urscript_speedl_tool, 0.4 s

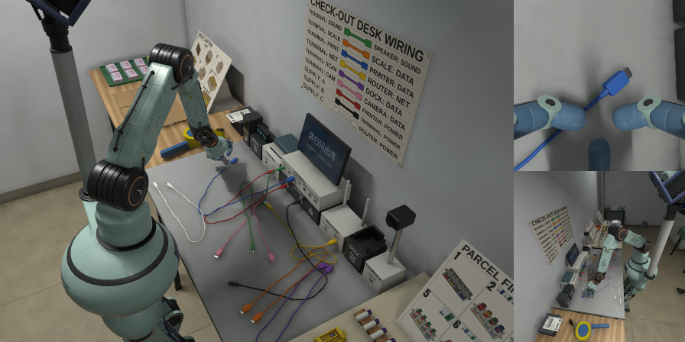R -126 1067 1377, 31 87 39, 95 -25 -19, 24, tips 0 -20 132, 18 10 133, -17 10 133. Base. Camera 1112, 0 63 77, 100 0 0

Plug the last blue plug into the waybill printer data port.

speedl(in_tool([0.021, 0.015, 0.055, 0.03, 0.02, -0.06]), a=5)
rq_move(212)
set_thumb([0.000, 0.000, 0.000])
set_index([0.000, 0.000, 0.000])
set_middle([0.000, 0.000, 0.000])
set_base([0.000, 0.000, 0.000])
